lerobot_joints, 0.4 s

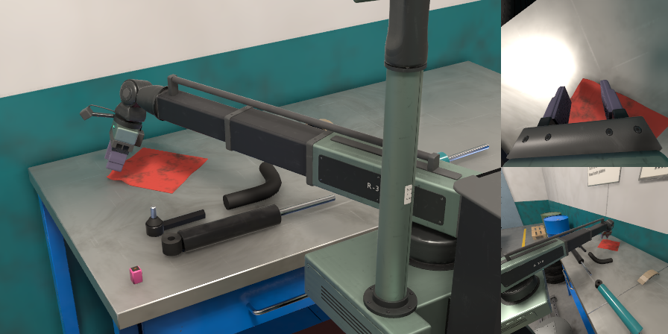R joints -21 203 203 21 -78 -55, 814 364 949, 7 41 -91, 96 -26 -5, 50. Torso joints 645. Base. Camera -862 843 1807, 79 -41 -46, -47 -88 -3
{"j1.pos": -21.1, "j2.pos": 203.1, "j3.pos": 203.1, "j4.pos": 21.4, "j5.pos": -78.0, "j6.pos": -55.3, "grip.pos": 54, "t1.pos": 645.3, "forward.pos": 0.0, "left.pos": 0.0, "turn_left.pos": 0.0}

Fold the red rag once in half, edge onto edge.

{"j1.pos": -23.2, "j2.pos": 212.3, "j3.pos": 212.3, "j4.pos": 12.7, "j5.pos": -82.4, "j6.pos": -90.6, "grip.pos": 54, "t1.pos": 644.6, "forward.pos": 0.0, "left.pos": 0.0, "turn_left.pos": 0.0}
